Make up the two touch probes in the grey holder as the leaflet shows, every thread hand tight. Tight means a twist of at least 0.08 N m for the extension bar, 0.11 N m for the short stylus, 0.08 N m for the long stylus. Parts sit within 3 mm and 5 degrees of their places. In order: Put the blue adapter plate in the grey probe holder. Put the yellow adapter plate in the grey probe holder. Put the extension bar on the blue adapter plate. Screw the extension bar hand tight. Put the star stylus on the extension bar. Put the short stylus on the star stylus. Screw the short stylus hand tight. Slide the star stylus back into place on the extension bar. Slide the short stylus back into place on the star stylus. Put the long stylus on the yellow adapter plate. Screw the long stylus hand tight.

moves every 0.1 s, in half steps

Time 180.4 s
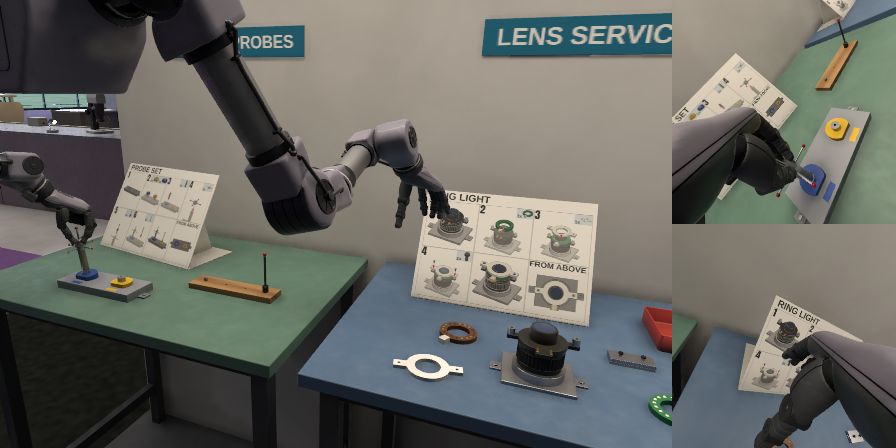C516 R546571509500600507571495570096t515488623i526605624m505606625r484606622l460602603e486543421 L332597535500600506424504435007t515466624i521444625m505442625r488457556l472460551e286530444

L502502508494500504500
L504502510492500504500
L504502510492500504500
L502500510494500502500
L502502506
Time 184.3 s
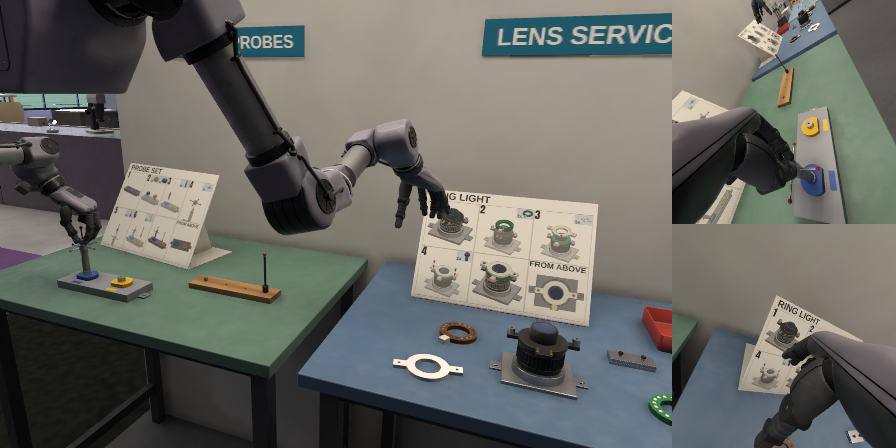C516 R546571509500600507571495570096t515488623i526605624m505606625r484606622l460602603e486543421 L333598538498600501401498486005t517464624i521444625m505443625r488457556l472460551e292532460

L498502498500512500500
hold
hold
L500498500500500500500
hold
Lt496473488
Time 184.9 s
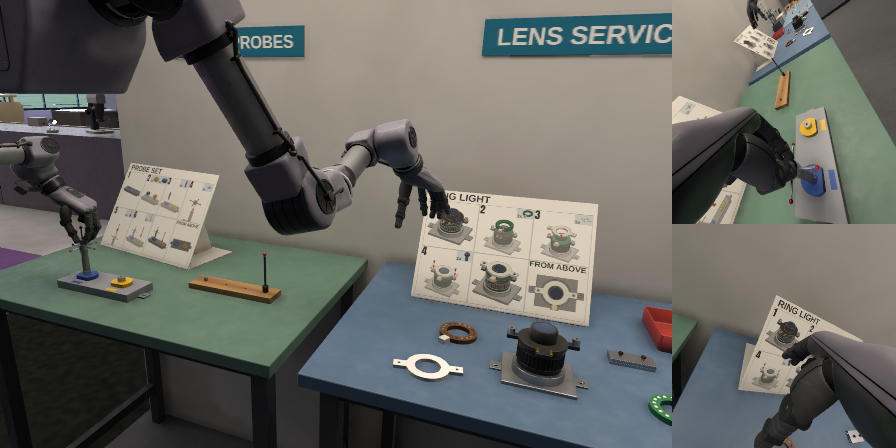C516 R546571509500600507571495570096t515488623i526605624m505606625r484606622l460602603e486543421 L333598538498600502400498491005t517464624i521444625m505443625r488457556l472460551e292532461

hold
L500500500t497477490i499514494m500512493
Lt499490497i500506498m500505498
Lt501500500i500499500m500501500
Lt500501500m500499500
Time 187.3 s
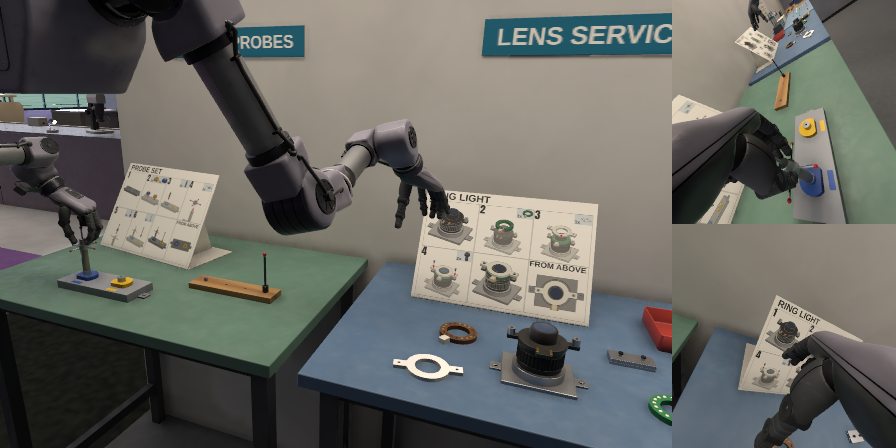C516 R546572509500600507571495570096t515488623i526605624m505606625r484606622l460602603e486543421 L332599537500600500400500491019t515470624i522436625m505436625r489460566l473463559e292532461

Lt500496500i500504500m500505500
Lt500495500i500504501m500506500
Li500504500m500501500
Lt500501500i499505500
Lt500501500i499506500
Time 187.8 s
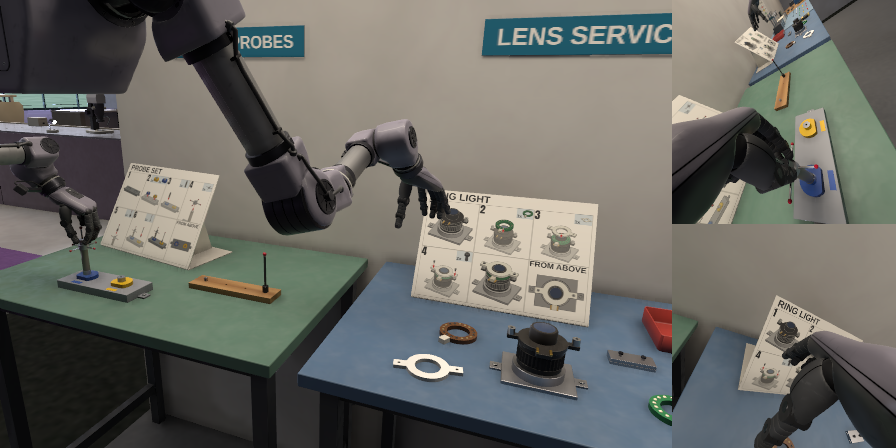C516 R546571509500600507571495570096t515488623i526605624m505606625r484606622l460602603e486543421 L332599537500600500400500491011t515467625i521442626m505440626r489460566l473463559e292532461

Lt501489497i500504498m500507497
Lt502475491i499510495m500513494r500500497l500500498
Lt503470487i499512493m500514493
L500500500500506500500t503473488i499512495m500515493r500500497l500500497
L500500500500512500500r500500497
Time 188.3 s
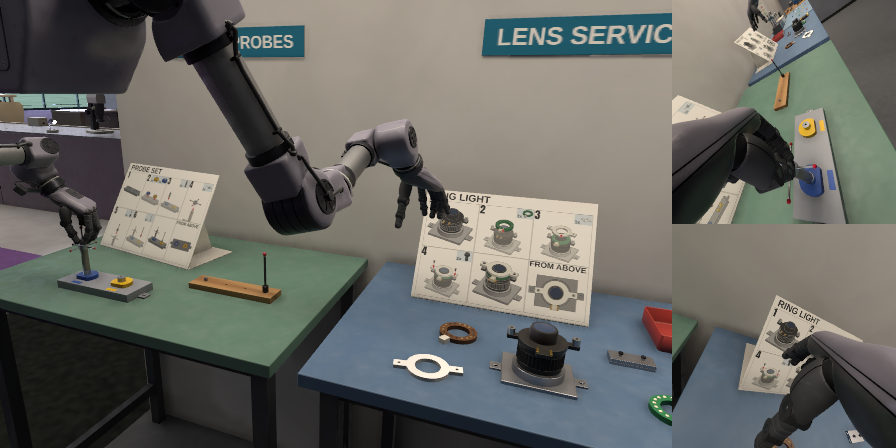C516 R546571509500600507571495570096t515488623i526605624m505606625r484606622l460602603e486543421 L332599537499600500400500491005t515464624i521445624m505441625r489460563l473463558e293532462

L500500500500520500500i499510496l500500498
L500500500498526500500r500500497l500500498
L500498502498530500500
L500498502500532500500t502473488i499512495m500516492r500499497l500499498
L500500500500532500500l500499498
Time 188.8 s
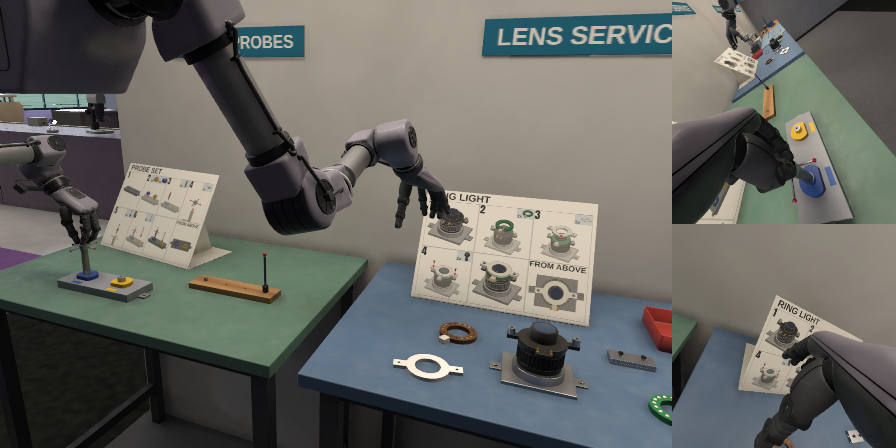C516 R546571509500600507571495570096t515488623i526605624m505606625r484606622l460602603e486543421 L332599537500600500401500516005t517463624i521445624m505442625r489460559l473462554e297534467

L498500500500530500500t501470486i499514494m500517491r500499498l500499498
L498498500500524500500t501467483i499516493m500518490r500499499l500499498
L500500500498516502500t500465481i499517492m500519489r500499499
L500500500498508502500t500466482r500499499l500499499
Lr500499499l500499499
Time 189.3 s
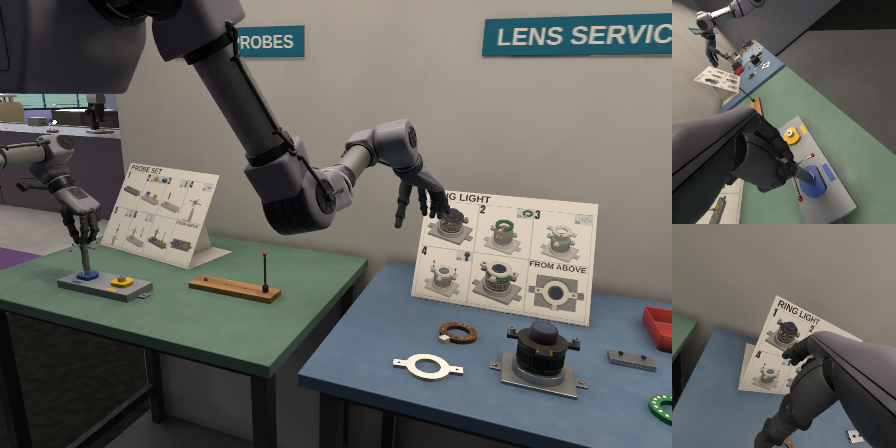C516 R546571509500600507571495570096t515488623i526605624m505606625r484606622l460602603e486543421 L332599538500600500406500533004t518462624i521445625m505442625r488458556l472461551e302535471

L498500500500502500500
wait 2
Lt499474488i499513495m500515493
Lt499491497i500504499m500505498
Lt500501500i500499500m500499500
hold
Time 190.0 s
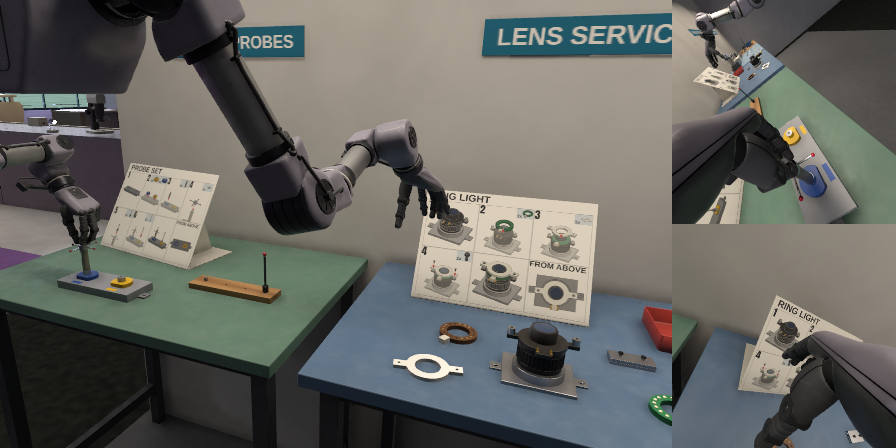C516 R546571509500600507571495570096t515488623i526605624m505606625r484606622l460602603e486543421 L332599538500600500406500534005t519463624i521444625m505442625r488457556l472460551e302535471

Lm500499500
Lt500500499i500499500
Lt500502500i500497500m500498500
Lt499507500i501492500m500494499r500501503l500501503
Lt497510500i501490500m500491499r500502506l501502505
Lt497507500i501494500m500495499r500503507l501502505
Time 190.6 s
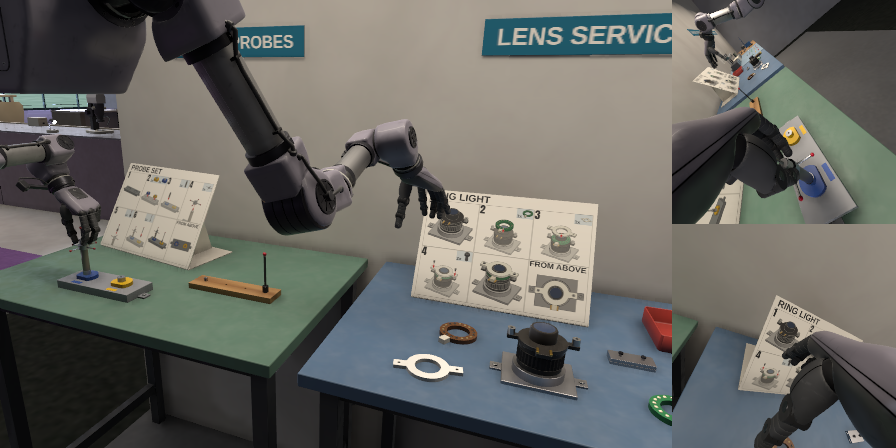C516 R546571509500600507571495570096t515488623i526605624m505606625r484606622l460602603e486543421 L332599538500600500406500534021t518471624i522435625m505434625r488459559l473461553e302535471

Lm500499500r500501506l500501505
Lr500500504l500500504
hold
hold
L500488500r500500501
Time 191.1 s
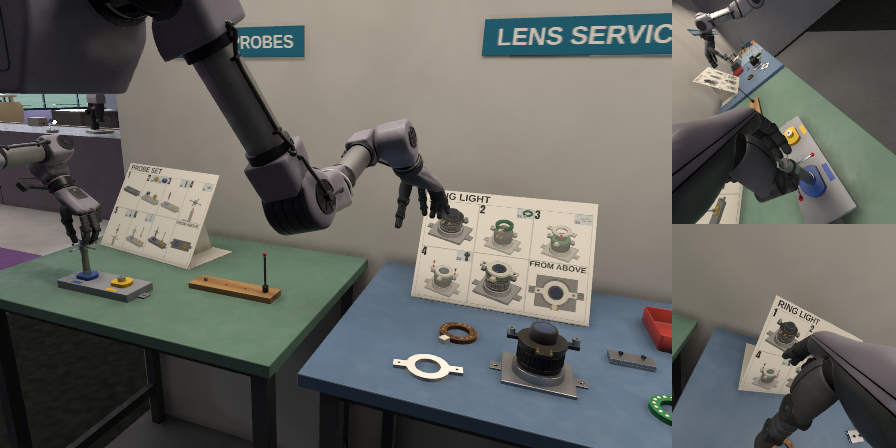C516 R546571509500600507571495570096t515488623i526605624m505606625r484606622l460602603e486543421 L332599538500600500406500534026t516474624i522433625m505433625r489460565l473462559e302535471

L500474500
L500458500
L500450500
L500450500
L500456500
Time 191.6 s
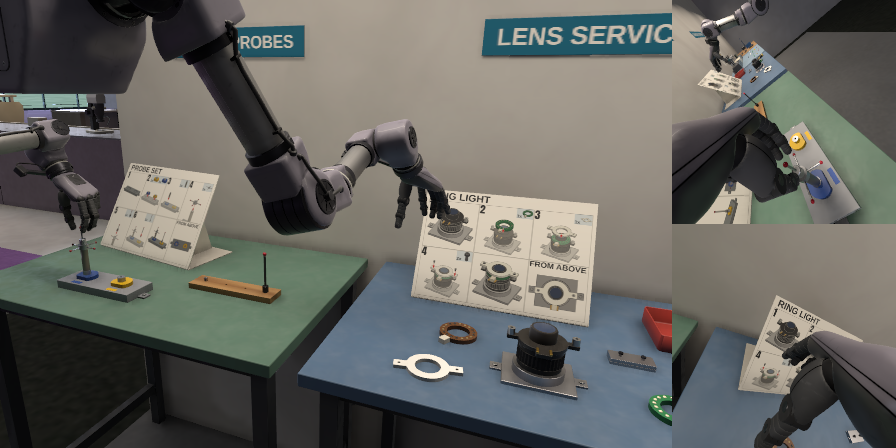C516 R546571509500600507571495570096t515488623i526605624m505606625r484606622l460602603e486543421 L332588538499600500406500534026t516474624i522433625m505433625r489460566l473462559e296531471

L500464500
L500476500
L500488500
L500496500
hold
L500500500
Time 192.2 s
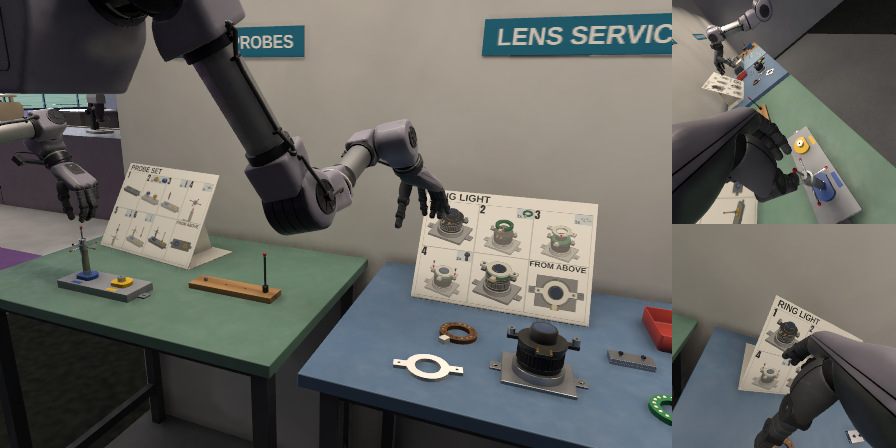C516 R546571509500600507571495570096t515488623i526605624m505606625r484606622l460602603e486543421 L332583538500600500406500534026t516474624i522433625m505433625r489460566l473462559e293528471

Li500499500
Lt499503501i500494502m500504498
Lt499515502i502482503m500516486
Lt499528501i502474501m500523469
Lt500531499i503471498m500518458
Lt501523497m500506468
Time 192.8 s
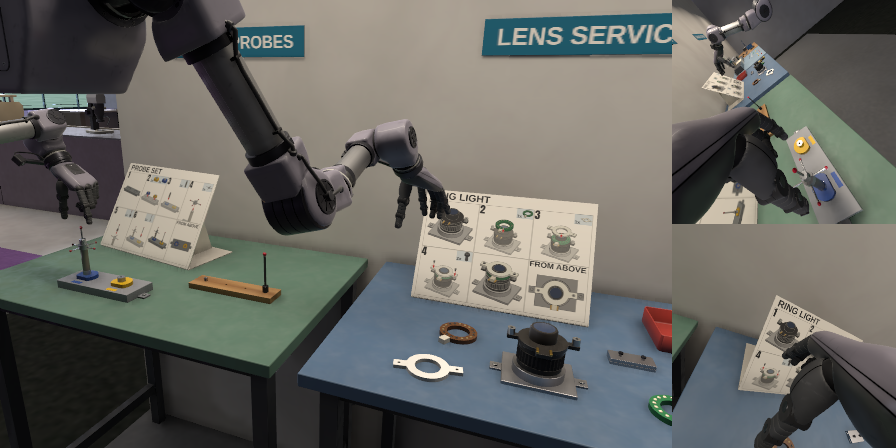C516 R546571509500600507571495570096t515488623i526605624m505606625r484606622l460602603e486543421 L332583537500600500406500534061t515505625i525400626m505457585r489460566l473462559e293528471

Li501490498
Lt500504499m500499494
hold
hold
R500490500e500490500 L500490500e500490500
R500476500e500476500 L500476500e500476500
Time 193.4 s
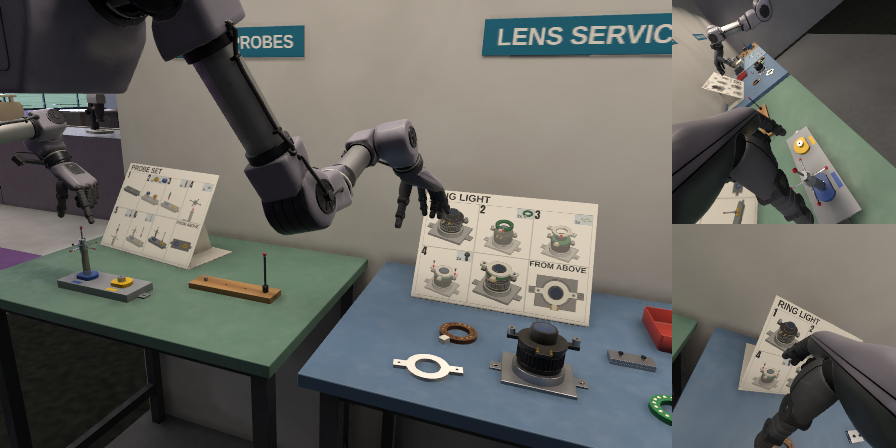C516 R546571509500600507571495570096t515488623i526605624m505606625r484606622l460602603e486542421 L332582537500600499406500534071t515512623i526396625m505456574r489460566l473462559e293527471

R500458500e500462500 L500460500e498460500
R500450500e502456500 L500450500e494454500
R500446500e502454502 L500446500e494450500
R500454500e500456502 L500454500e498456500
R500456500e500456500 L500456500e500456500
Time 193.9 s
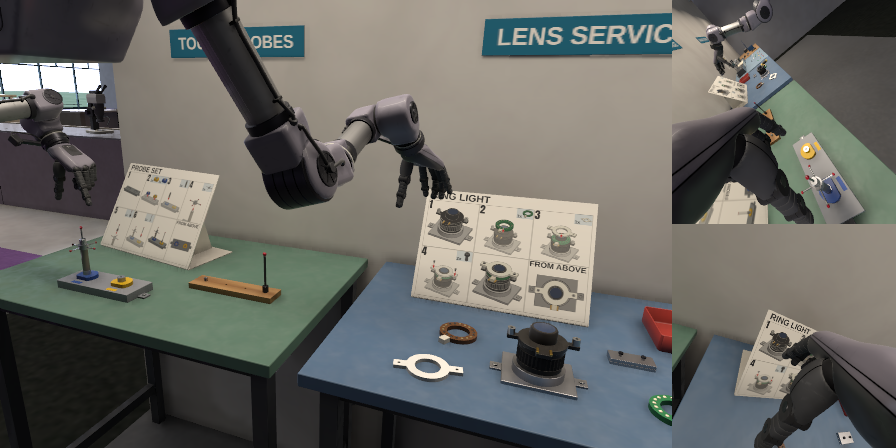C516 R546558509500600508571495570096t515488623i526605624m505606625r484606622l460602603e487531421 L332569537500600500406500534071t515512623i526396625m505456574r489460566l473462559e292516471

R500460500e500458500 L500458500e500458500
R500462500e500458500 L500460500e502460500
R500474500e496462500 L500474500e508468498
hold
R500498500
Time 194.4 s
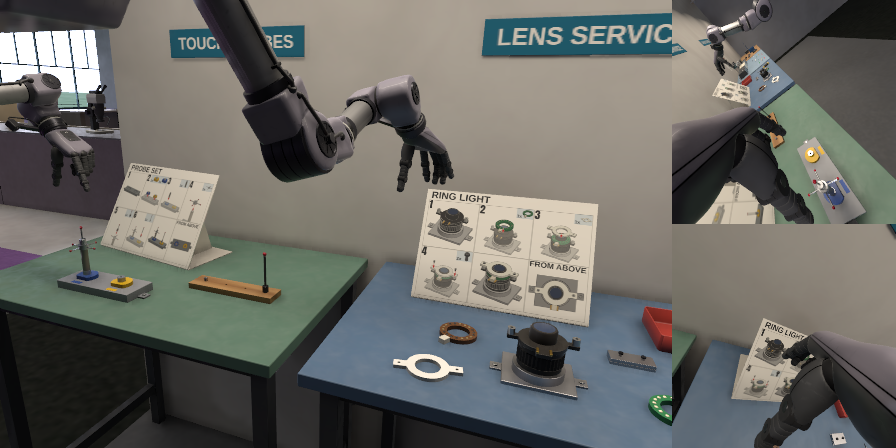C516 R546550509500600507571495570096t515488623i526605624m505606625r484606622l460602603e486521421 L332562537500600500406500534071t515512623i526396625m505456574r489460566l473462559e293507471

hold
hold
hold
B500500499
B499503493
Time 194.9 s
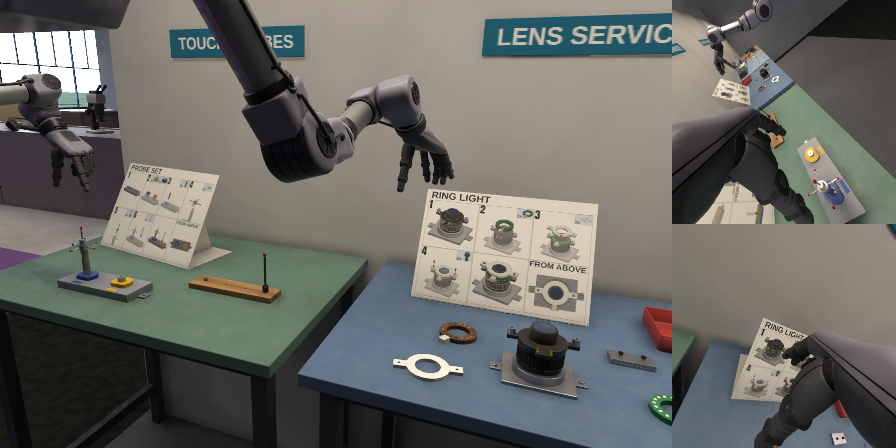C516 R546551509500600507571495570096t515488623i526605624m505606625r484606622l460602603e486522421 L332562538500600500406500534071t515512623i526396625m505456574r489460566l473462559e293507471

B497507483
B495511471
B494515461
B493519451
B491522443
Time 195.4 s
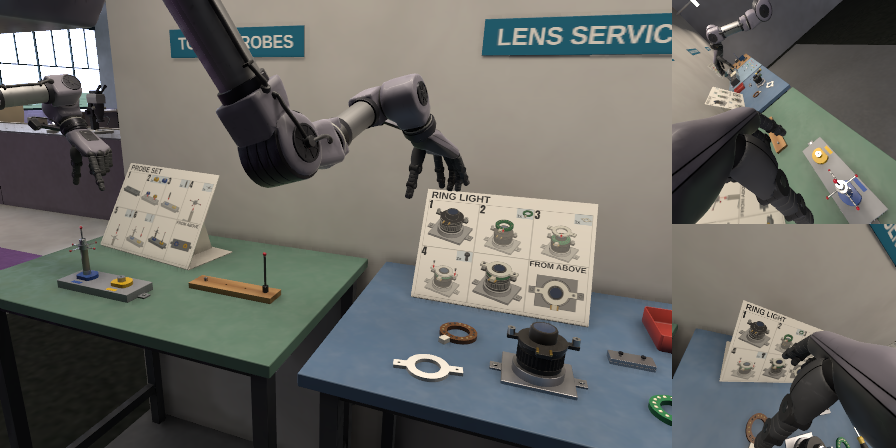C516 R549550492501600508578495562096t515488623i526605624m505606625r484606622l460602603e480522411 L340562544500600500410500544071t515512623i526396625m505456574r489460566l473462559e294507482

B490525434
B489527429
B489530424
B489531421
B489532418
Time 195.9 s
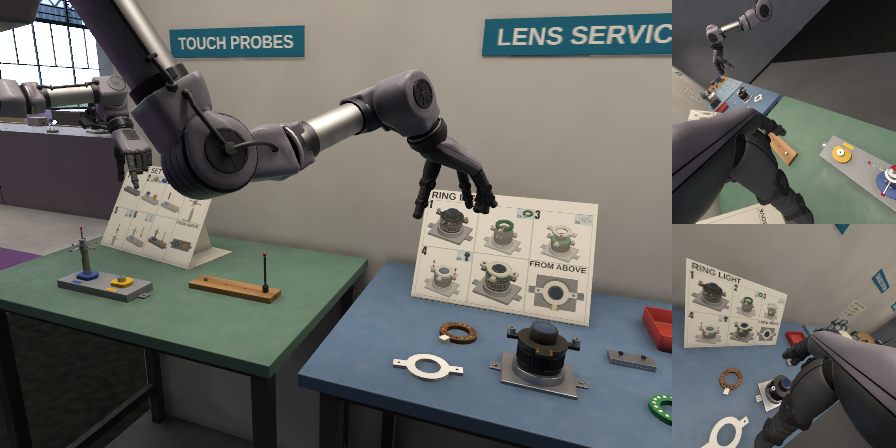C516 R549551449503600507592495539096t515488623i526605624m505606625r484606622l460602603e461522389 L361562554499600500425500566071t515512623i526396625m505456574r489460566l473462559e300507507

B488531419
B488531420
B489531422
B490529426
B490527431
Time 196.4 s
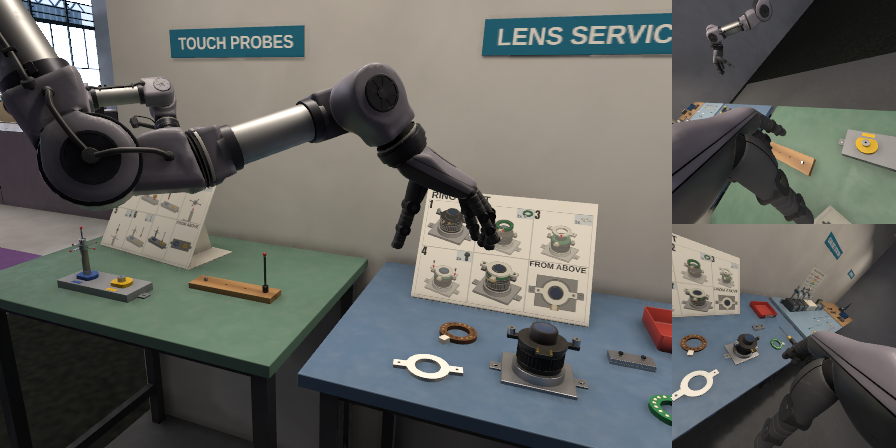C516 R537551405505600506599495511096t515488623i526605624m505606625r484606622l460602603e435522372 L386562559499600500447500585071t515512623i526396625m505456574r489460566l473462559e315507532

B491524438
B492521446
B493516456
B493512465
B494507476
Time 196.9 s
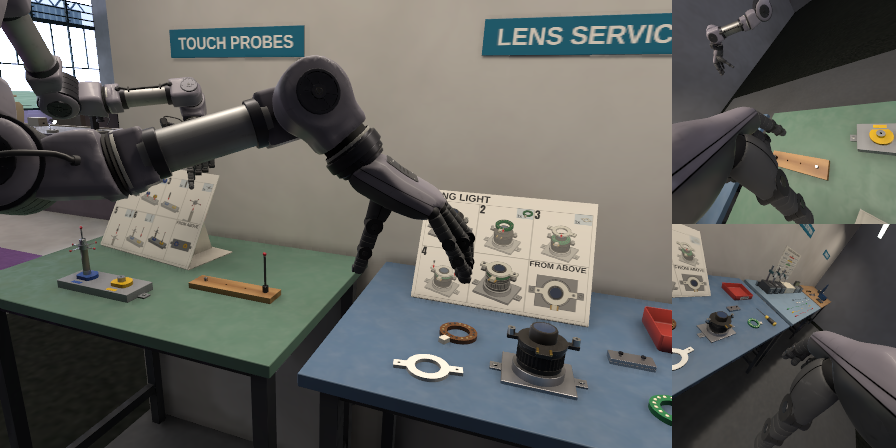C516 R522551378506600505600495493096t515488623i526605624m505606625r484606622l460602603e416522365 L403562558499600500464500593071t515512623i526396625m505456574r489460566l473462559e327507544

B497504487
hold
hold
hold
hold
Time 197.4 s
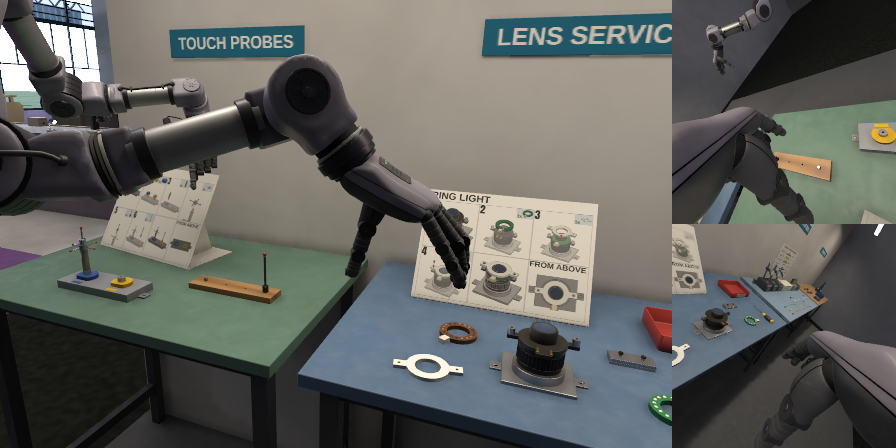C516 R520551375506600505599495490096t515488623i526605624m505606625r484606622l460602603e414522365 L405562557499600500466500594071t515512623i526396625m505456574r489460566l473462559e329507545

hold
L506494496500494500500t500497501i500502501
L512488492500486502500t500494502i500504502
L522492484504476500500t500482504i499517504m500500498r500500498l500500499
L530502478508466496500t500498500i500502500m500501500r500501500l500500501
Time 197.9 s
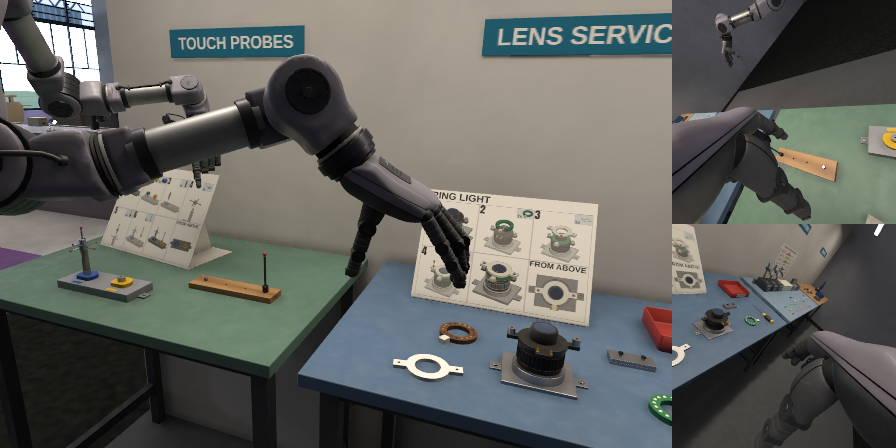C516 R520551375506600505599495490096t515488623i526605624m505606625r484606622l460602603e414522365 L408560555499600502455498589054t515501626i525407628m505456573r489460565l473462559e328507545

L536512472512458486500t500500499i500500498r500500501l500500501
L540516470514454474500t500500498i500499497m500500501r500500501
L540520468514452464500t500493499i500504498
R500500500 L540522466514452456500t500491500i499507500
L542526464508450458500t500490500i499509500
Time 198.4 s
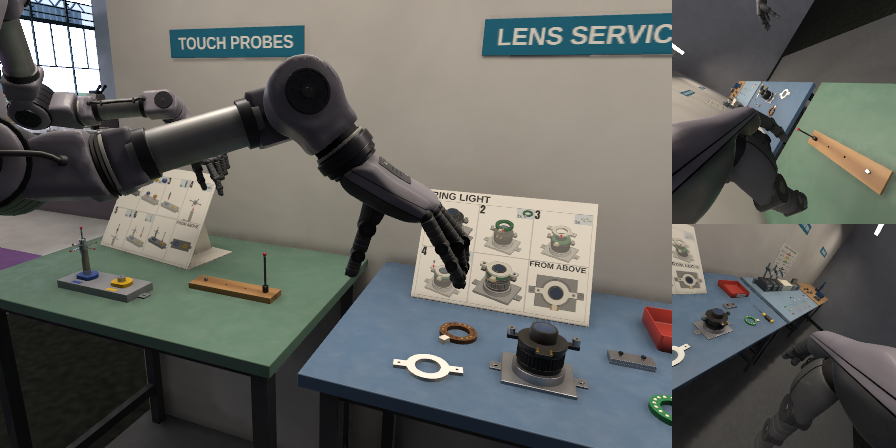C516 R520551375506600505599495490096t515488623i526605624m505606625r484606622l460602603e414522365 L419565548522596517422507562047t515496624i524411626m505457574r489460566l473462560e316513535

L546530462500448462500t500494500i499510500
L552532464490446470500t500493500i499510500
L554534466484444478500t500492500i499510500
L556538464478444482500t500490500i499510500
L556538464474446486500t500491500i500505500
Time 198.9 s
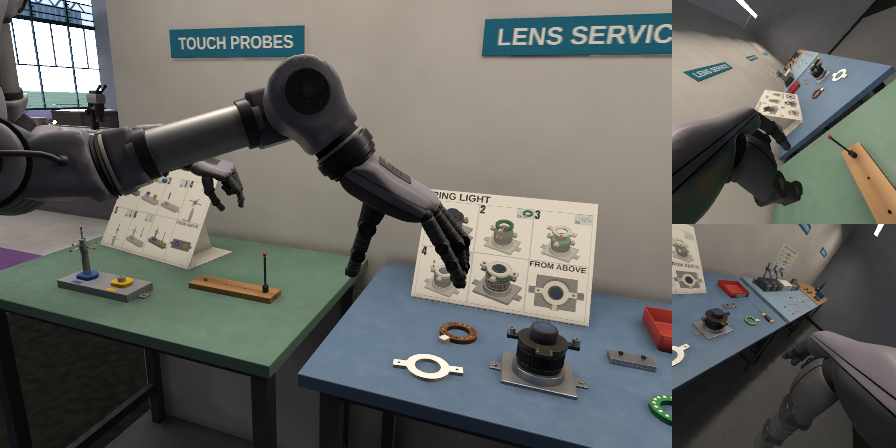C516 R520550375506600505599495490096t515488623i526605624m505606625r484606622l460602603e414522365 L432573540533593519407529521028t515484624i523426626m505456574r489460566l473462560e321529504

L552536468468450496500t500492500i500505500
L548534472462454508500t500492500i500505500
L544530478456460518500t500497500i500505500
L542528482452466522500t500497500
L540530484450468522500t500493498i499508498m500500499r500500499l500500499
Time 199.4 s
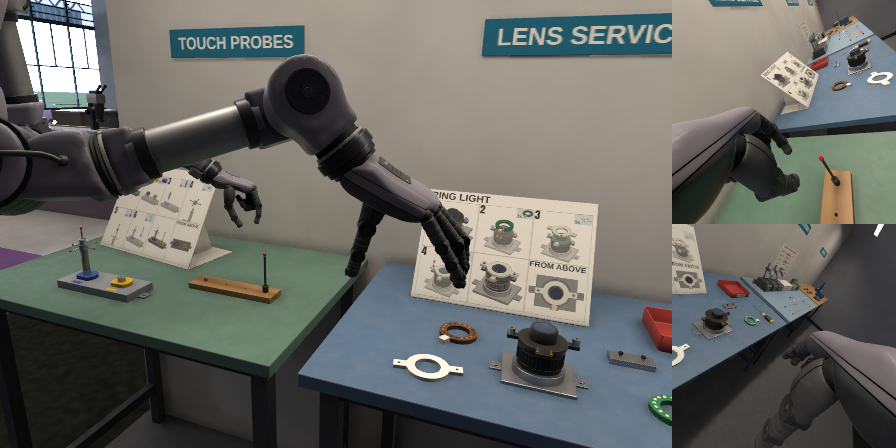C516 R520551375506600505599495490096t515488623i526605624m505606625r484606622l460602603e414522365 L445582532520598491406516470014t515475624i522434626m505456574r489460566l473462560e339532492

L538532484450468522500t500499500i500501500m500500499r500499500
L536532482456468518500i500498500m500500501r500500501
L532532484464468512500t500502501m500500501r500500501
L528536484474470508500l500500501
L522532486484476504500
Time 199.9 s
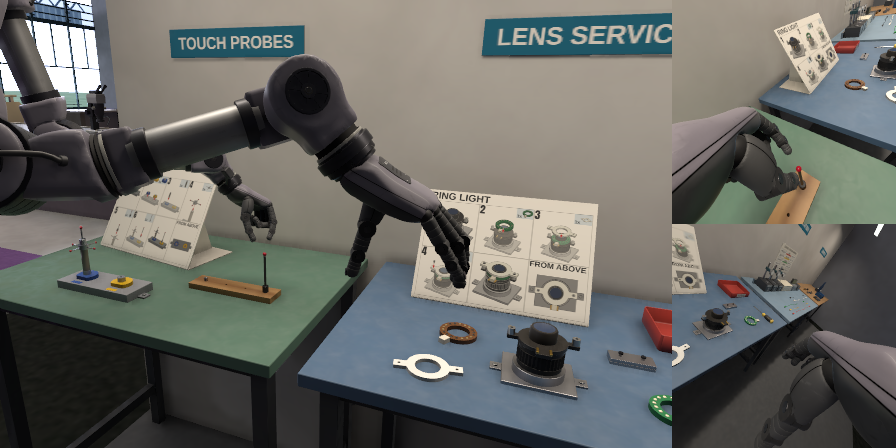C516 R520551375506600505599495490096t515488623i526605624m505606625r484606622l460602603e414522365 L453591526515592463418490444014t515474624i522433625m505456575r489460567l473462559e354531493

L516528490492484500500
L508522494496490500500
L502512498
hold
hold
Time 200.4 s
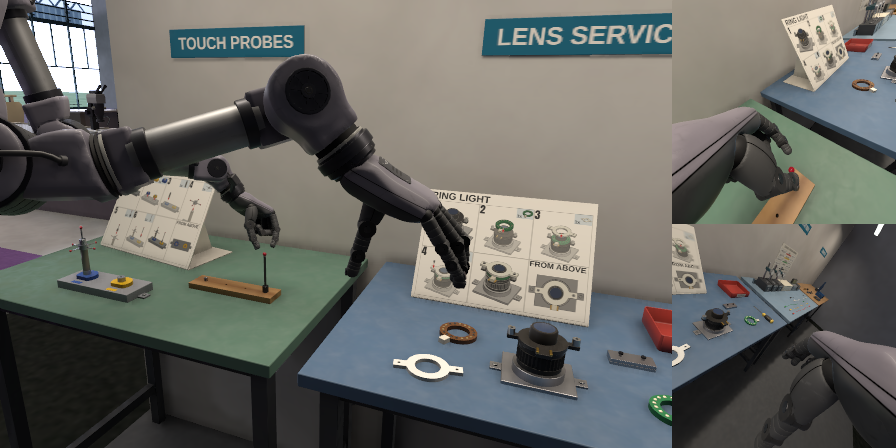C516 R520551375506600505599495490096t515488623i526605624m505606625r484606622l460602603e414522365 L455595525517591461422488439014t515474625i522433625m505456575r489460567l473462560e357530492

L500516500
L500532500
L500550500
L500562502502500498500
L498572500
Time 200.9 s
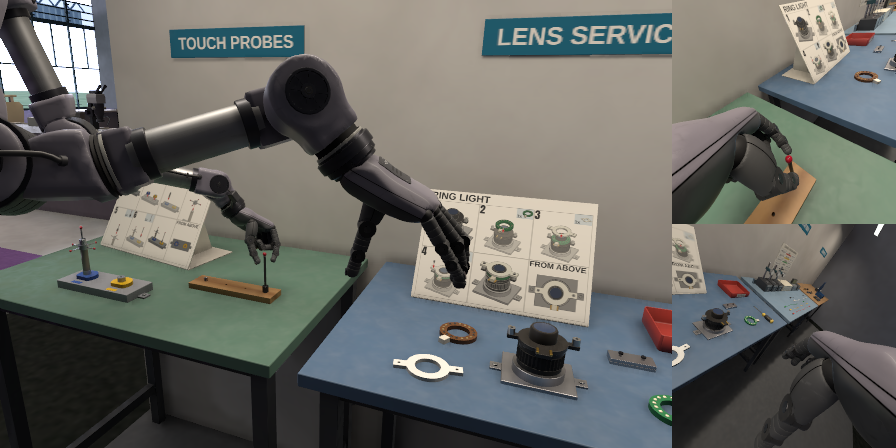C516 R520551375506600505599495490096t515488623i526605624m505606625r484606622l460602603e414522365 L455606525517591461421489439014t515474625i522433625m505456575r489460567l473462560e361529493

L500574500
L500572500
L500560502
L500544500
L500528500
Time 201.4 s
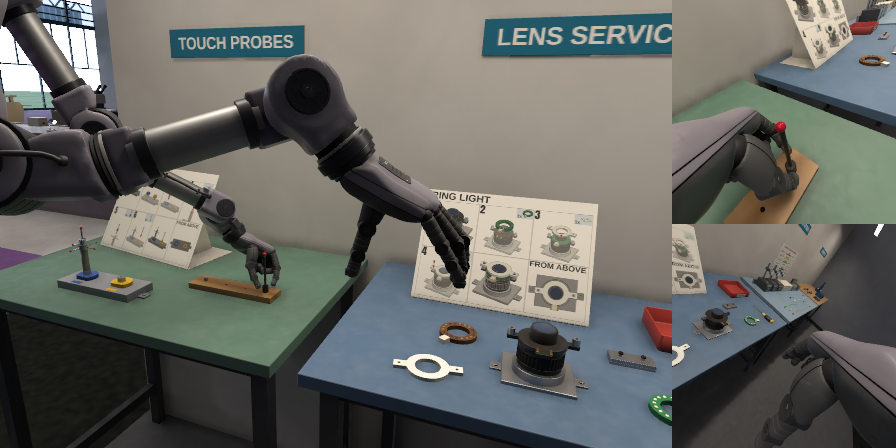C516 R520551375506600505599495490096t515488623i526605624m505606625r484606622l460602603e414522365 L455621525518591462421490439014t515474625i522433625m505456575r489460567l473462560e373525497

L500514500
hold
hold
Lt500498500
Lt500494500i500504500
hold
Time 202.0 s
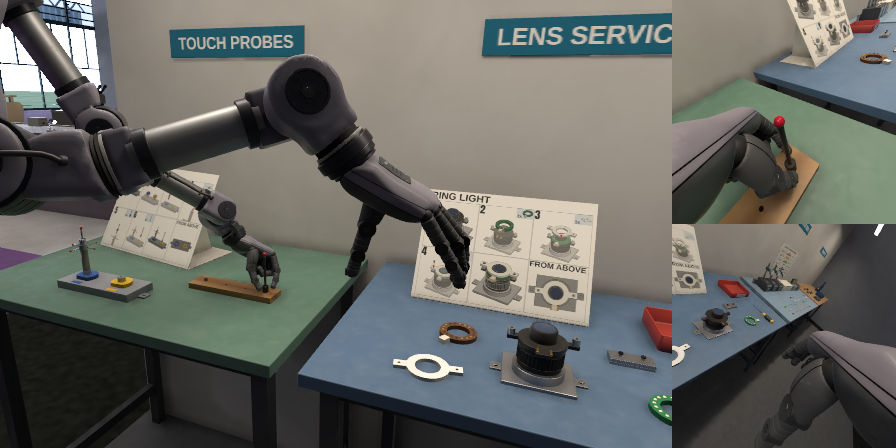C516 R520551375506600505599495490096t515488623i526605624m505606625r484606622l460602603e414522365 L455623525518591462422490439011t515471625i522434625m505456575r489460567l473462560e375523498

Lt500495500i500504500
Lt500495500i500504500
Lt500500499i500504500
Li500504500
Lt500496499i500502499m500500499r500500499
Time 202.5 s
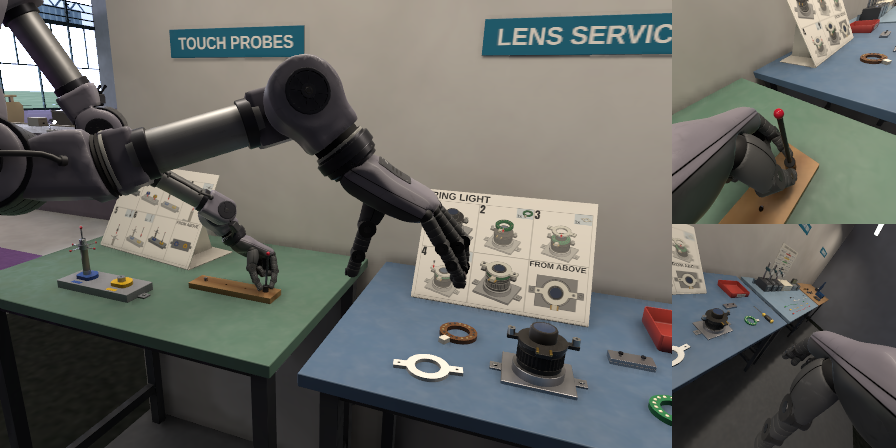C516 R520551375506600505599495490096t515488623i526605624m505606625r484606622l460602603e414522365 L455623525518591462422490439005t515468624i522440626m505456575r489460567l473462560e375523498

Lt501489498i500506498m500500498r500500498l500500498
Lt501484496i499510496m500500497r500500497
Lt502485495i499513495m500500497r500500497l500500497
Lm500500497r500500497
Lm500500497r500500497l500500498
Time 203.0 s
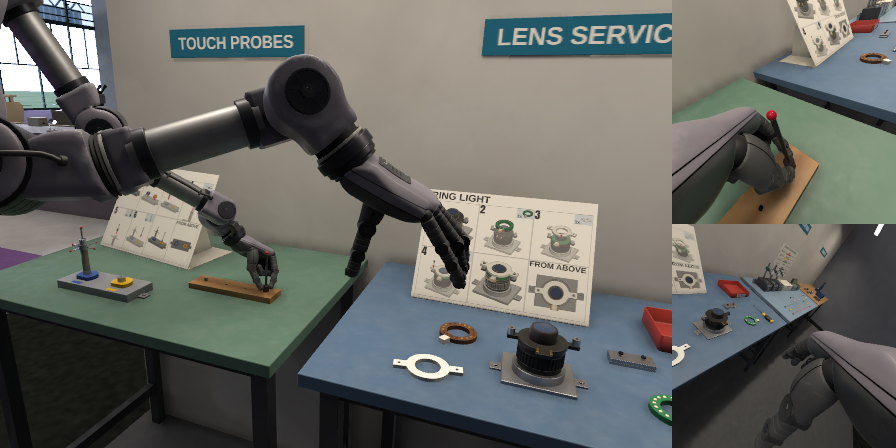C516 R520551375506600505599495490096t515488623i526605624m505606625r484606622l460602603e414522365 L455623525518591462422489439001t514464624i522440625m505456571r489460563l473462557e375523498

Lm500500497r500500497l500500498
Lt504487496m500500497r500500497l500500498
hold
L502486502m500500497r500499497l500499498
L498470502
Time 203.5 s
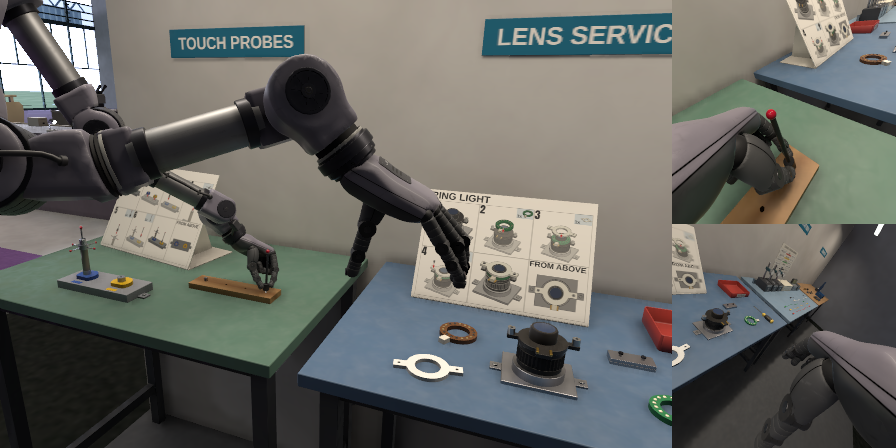C516 R520551375506600505599495490096t515488623i526605624m505606625r484606622l460602603e414522365 L455622525517591462421489439001t514465624i522440625m505456566r488459558l473462554e374524498

L486462500m500500497l500499498
L468460500500502500500m500499498r500499499l500499498
L444464502
L424468504500504500500
L400472504500506500500
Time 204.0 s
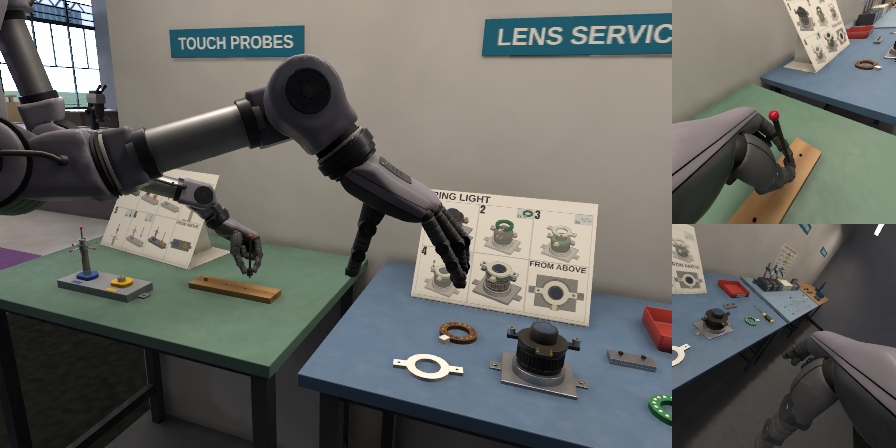C516 R520550375506600505599495490096t515488623i526605624m505606625r484606622l460602603e414522365 L442611526517591462420490440002t514465624i522440625m505455563r488458556l472460551e353531493

L384472503500508500500
L374478505498508500500
L374482505498506498500
L374486505500506498500
L370490503500508500500
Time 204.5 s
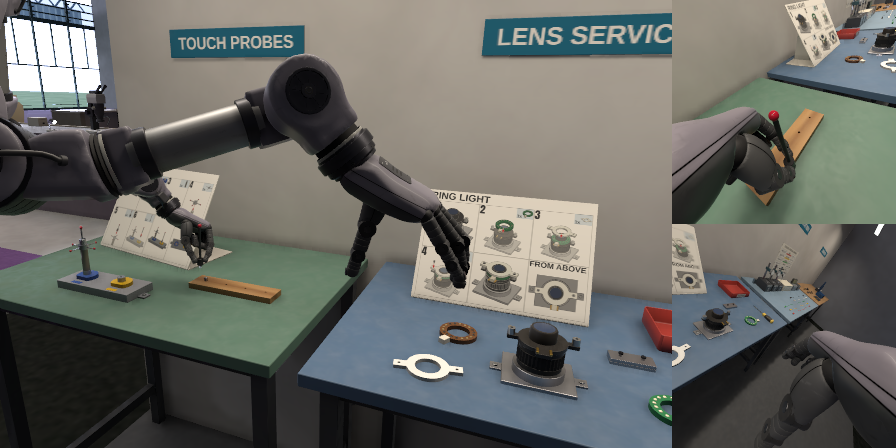C516 R520551375506600505599495490096t515488623i526605624m505606625r484606622l460602603e414522365 L409606527515591462417491445002t514465624i522440625m505455563r488458556l472460551e319530495

L372492503500508500500
L374494505500508500500
L374500505498508500500
L376504505498506498500
L384508503500506498500
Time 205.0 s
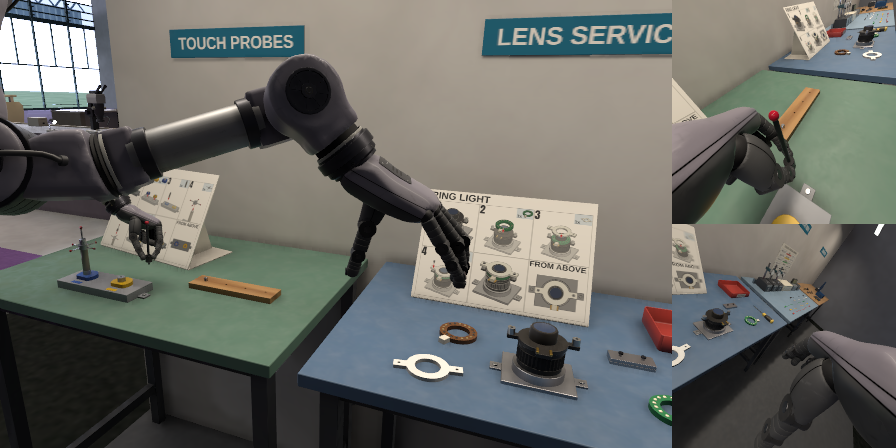C516 R520551375506600505599495490096t515488623i526605624m505606625r484606622l460602603e414522365 L376606529513591461414491450002t514465624i522440625m505455563r488458556l472460551e290516504

L400514504500506500500
L422522504
L442526504500502500500
L468528500500502500500
L486524500
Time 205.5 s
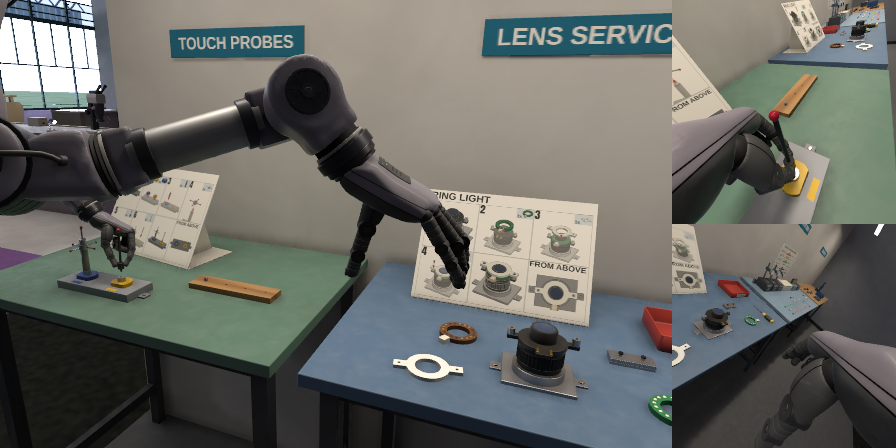C516 R520551375506600505599495490096t515488623i526605624m505606625r484606622l460602603e414522365 L360611529512591461412492453002t514465624i522440625m505455563r488458556l472460551e282508509

L500514500
hold
L500502502t505487496i499514495m500500499r500499499l500499499
hold
L500500500
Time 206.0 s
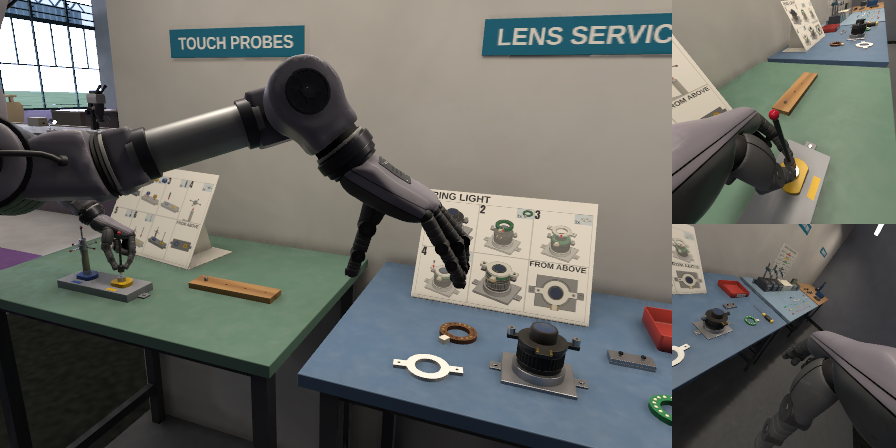C516 R520551375506600505599495490096t515488623i526605624m505606625r484606622l460602603e414522365 L360613529512591461412492453002t515465624i522440625m505455562r488457555l472460550e284509509

hold
L498502498502500496500
L496506498504500494500
L496506498
L498506498
